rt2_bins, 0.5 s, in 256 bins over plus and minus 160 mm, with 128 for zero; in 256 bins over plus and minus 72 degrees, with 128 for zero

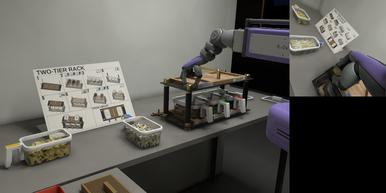R 613 230 1000, 0 0 -100, 66 75 0, 18, tips 15 33 121, 25 66 123, 6 67 123, -8 31 75, -17 31 66. Base. Camera -477 664 1274, 94 -20 -27, -21 -98 0

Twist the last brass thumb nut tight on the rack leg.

0 127 131 129 128 128 67 245 128 128 129 128 128 128 128 128 128 128 127 125 128 127 124 128 128 128
